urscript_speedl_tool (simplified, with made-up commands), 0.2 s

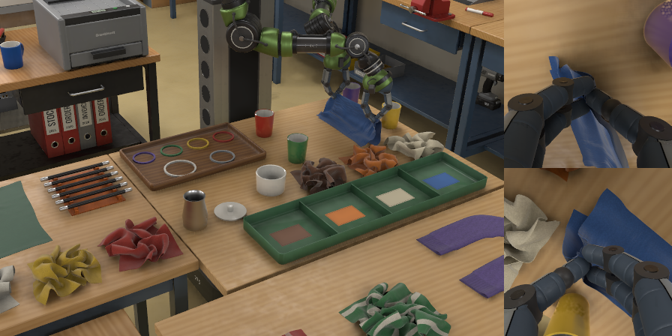R 399 924 1914, 2 100 -8, -95 4 30, 0, tips 0 -7 145, 12 3 146, -12 5 147. L 290 924 2089, -2 100 -9, 97 4 22, 0, tips 0 7 145, 12 -3 146, -12 -4 147. Base. Camera 1003, 1 50 86, 100 -1 0

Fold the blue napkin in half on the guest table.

right: speedl(in_tool([0.045, 0.037, -0.091, -0.01, -0.02, 0.16]), a=5)
right: rq_move(255)
right: set_thumb([0.000, 0.000, 0.000])
right: set_index([0.000, 0.000, 0.000])
right: set_middle([0.000, 0.000, 0.000])
left: speedl(in_tool([-0.011, -0.001, -0.092, -0.01, 0.08, 0.16]), a=5)
left: rq_move(254)
left: set_thumb([0.000, 0.000, 0.000])
left: set_index([0.000, 0.000, 0.000])
left: set_middle([0.000, 0.000, 0.000])
set_base([0.000, 0.000, 0.00])
